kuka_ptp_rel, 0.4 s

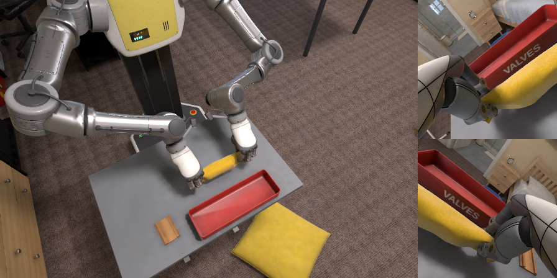R joints 84 44 -97 103 -141 60 -85, 635 -90 61, 9 1 -100, 99 5 9, 0, tips 17 39 135, 25 54 136, 7 54 137, -11 52 131. L joints 39 32 -55 112 12 -84 67, 635 91 60, 9 0 -100, -99 5 -9, 0, tips 17 -39 135, 27 -53 136, 7 -55 137, -11 -52 131. Torso joints 708. Base. Camera 990 -197 891, -49 23 -84, 48 88 -4

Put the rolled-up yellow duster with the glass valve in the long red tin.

R: PTP_REL {A1 3.62, A2 1.93, A3 0.96, A4 -0.72, A5 5.54, A6 -0.80, A7 -4.09}
L: PTP_REL {A1 4.23, A2 0.45, A3 1.93, A4 0.66, A5 4.50, A6 -2.97, A7 -0.72}
